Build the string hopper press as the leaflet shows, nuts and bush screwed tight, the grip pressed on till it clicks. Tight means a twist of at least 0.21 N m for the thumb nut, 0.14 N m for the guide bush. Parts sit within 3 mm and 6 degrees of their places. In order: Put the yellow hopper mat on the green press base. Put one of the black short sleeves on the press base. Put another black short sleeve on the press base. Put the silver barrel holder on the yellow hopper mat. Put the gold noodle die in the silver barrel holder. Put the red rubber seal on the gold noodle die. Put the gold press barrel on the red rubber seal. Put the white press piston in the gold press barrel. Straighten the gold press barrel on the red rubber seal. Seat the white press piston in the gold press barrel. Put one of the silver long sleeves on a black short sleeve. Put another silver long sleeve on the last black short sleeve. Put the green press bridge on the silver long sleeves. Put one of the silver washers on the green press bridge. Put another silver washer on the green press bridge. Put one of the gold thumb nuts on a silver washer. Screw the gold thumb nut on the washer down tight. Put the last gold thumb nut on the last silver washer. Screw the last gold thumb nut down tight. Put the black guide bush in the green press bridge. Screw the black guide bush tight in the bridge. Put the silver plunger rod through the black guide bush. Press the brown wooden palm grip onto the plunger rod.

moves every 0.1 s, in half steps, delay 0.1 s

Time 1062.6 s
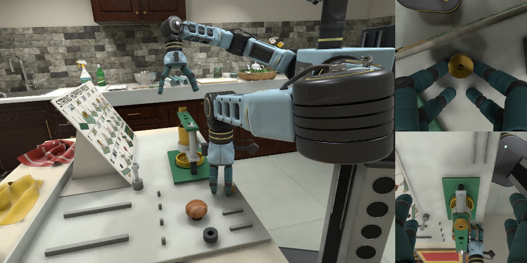C520 R482533462505597477598500520112t518434631i519566631m481566631r481434631e545495513 L514586382499600499487499401027t518522632i519478632m481486631r481514631e541518311

Lm500505500r500495500
Lm500505500r500495500
Lm500505500r500495500
Lt500498499i500502499m500501499r500499499
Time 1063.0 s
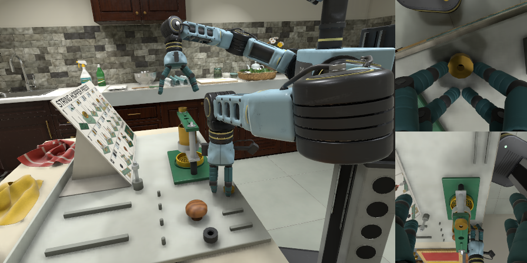C520 R482533462505597477598500520112t518434631i519566631m481566631r481434631e545495513 L514586382499600499487499401027t518522632i519478632m481492631r481508631e541518311

Lt500493498i500510497m500507496r500493496
Lt500489496i500517494m500514492r500487492
Lt500486495i500521492m500518490r500483491
hold
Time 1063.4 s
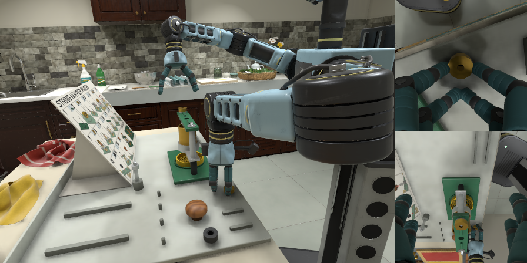C520 R482533462505597477598500520112t518434631i519566631m481566631r481434631e545495513 L514586382499600499487499401023t518519631i519480631m481494630r481506629e541518311

Lt500488496
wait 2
Re499492502 L502484499e498484501
L500466500
L499440502500498500500
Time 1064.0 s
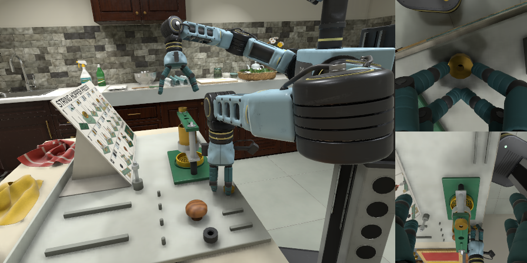C520 R482533462505597477598500520112t518434631i519566631m481566631r481434631e545494513 L514585382499600499487499401023t518519630i519480631m481495630r481506629e541516311

L497422505
L496408507500496500500
L494404508500496500500
L494404510499494498500
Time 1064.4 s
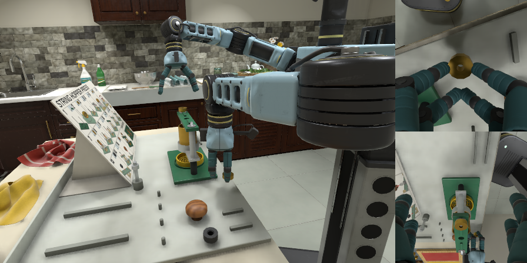C520 R482533462505597477598500520112t518434631i519566631m481566631r481434631e545493513 L513572382499600500489499401023t518519630i519480631m481495630r481506629e542512311

L493406510499494498500
L491406513499494498500
L489404511500494500500e486462518
L491404511500494500500
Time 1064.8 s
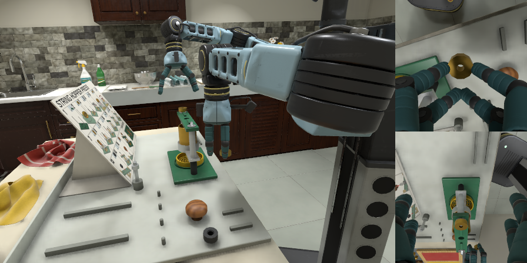C520 R482533462505597477598500520112t518434631i519566631m481566631r481434631e545493513 L512558384499600499492499400023t518519630i519480631m481495630r481506629e540509313

L491408511500494500500
L484418517500494500500
L472434527500494500500
L457456539500492500500
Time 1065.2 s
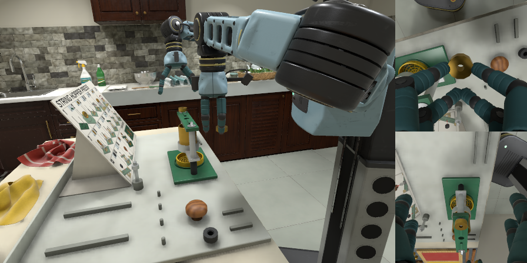C520 R482533462505597477598500520112t518434631i519566631m481566631r481434631e545493513 L509541386499600500496500400023t518519630i519480631m481495630r481506629e537501317

L444476551500490500500
L435490556500490500500
L433498556501490502500
L439504550501492502500
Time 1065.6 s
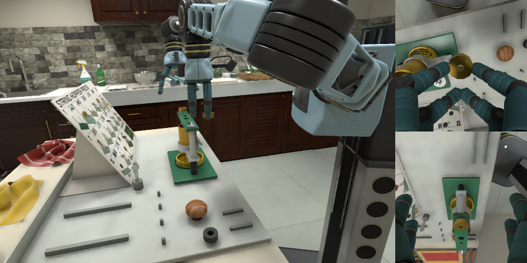C520 R482533462505597477598500520112t518434631i519566631m481566631r481434631e545493513 L500537393500600499500499400023t518519630i519480631m481495630r481506629e531498325

L454508542501494502500e472488547
L470514527501496502500
L487518514
L497514505
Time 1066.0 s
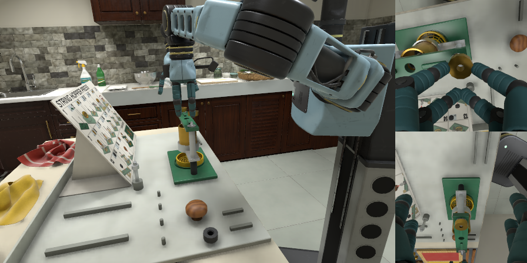C520 R482533462505597477598500520112t518434631i519566631m481566631r481434631e545493514 L491538401500600499504499400023t518519630i519480631m481495630r481506629e526496333

hold
hold
hold
hold
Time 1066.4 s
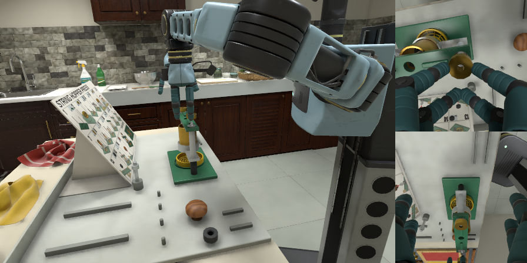C520 R482533462505597477598500520112t518434631i519566631m481566631r481434631e545493514 L491540401499600500505500400023t518519630i519480631m481495630r481506629e525497333

L502500501
L500502500
L500504500
L500506500
L502506499
L502506499
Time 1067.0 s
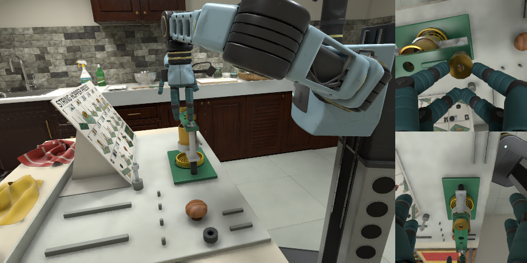C520 R482533462505597477598500520112t518434631i519566631m481566631r481434631e545493514 L490541401500600500505500400023t518519630i519480631m481495630r481506629e525497333

L502506499
L502506501
L502508501
L502508501
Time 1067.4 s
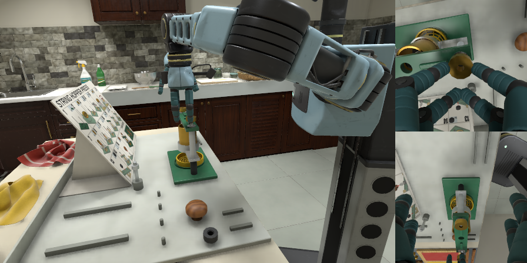C520 R482533462505597477598500520112t518434631i519566631m481566631r481434631e545493514 L490542401500600500505500400023t518519630i519480631m481495630r481506629e525498333

L502506499
L504506499
hold
hold
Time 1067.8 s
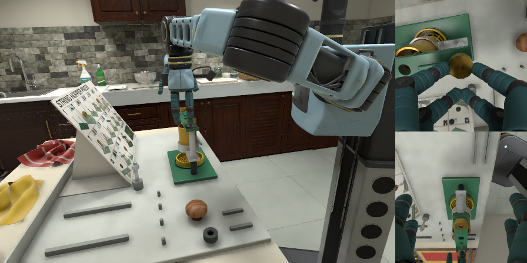C520 R482533462505597477598500520112t518434631i519566631m481566631r481434631e545493514 L490544401499600500505500400022t518519630i519480631m481495630r481506629e525498333

L502498501
hold
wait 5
L503500503500514500500
L502500506500530500500
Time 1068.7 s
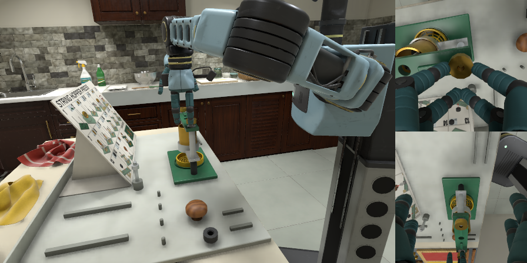C520 R482533462505597477598500520112t518434631i519566631m481566631r481434631e545493514 L490544401499600500504500400022t518519630i519480631m481495630r481506629e525498333

L502502508500544500500i500521492
L503502510498550501500
L505500509501550502500
L504500507501550502500
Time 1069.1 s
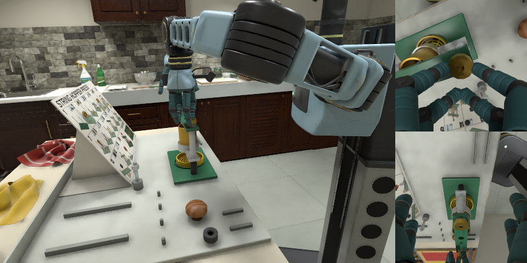C520 R482533463505597477598500520112t518434631i519566631m481566631r481434631e545493514 L490544402499600499477499403022t518519630i519480631m481495630r481506629e524499334

L504500507500550500500
L506500507500552500500
L506500507500552500500
L506500507501550502500
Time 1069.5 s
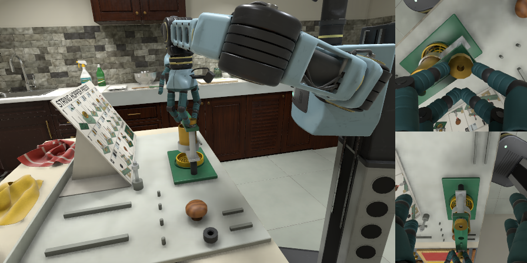C520 R482533463505597477598500520112t518434631i519566631m481566631r481434631e545493514 L491544403499600500452500412022t518519630i519480631m481495630r481506629e523500335

L506500507501550502500
L508500506500550500500
L507500504500550500500
L507500504500548500500
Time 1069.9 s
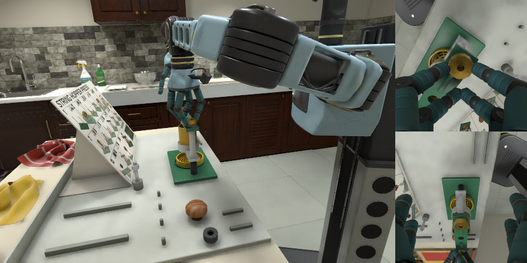C520 R482533463505597477598500520112t518434631i519566631m481566631r481434631e545493514 L492544405499600500429500430022t518519630i519480631m481495630r481506629e523500335

L507500502500536500500
hold
hold
hold
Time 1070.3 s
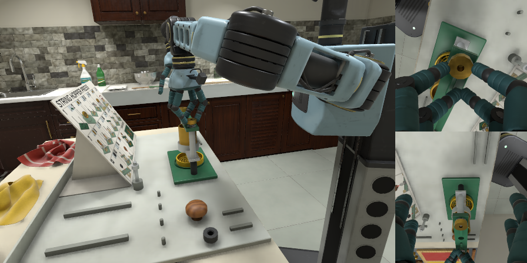C520 R482533463505597477598500520112t518434631i519566631m481566631r481434631e545493514 L493544405499600500417500445022t518519630i519480631m481495630r481506629e522501336

hold
L504500501501516502500
L507500502501532502500
L507500504501546502500
L509500504500548500500
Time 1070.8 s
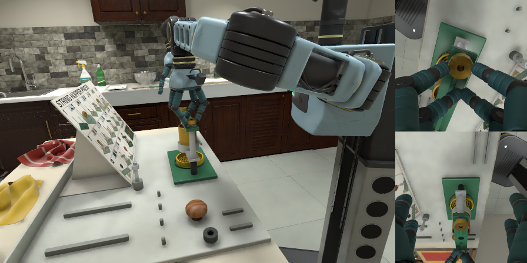C520 R482533463505597477598500520112t518434631i519566631m481566631r481434631e545493514 L493544405499600501413499451022t518519630i519480631m481495630r481506629e522501336

L509500502500550500500
L509500502500550500500
L509500502500550500500
L508500500500550500500
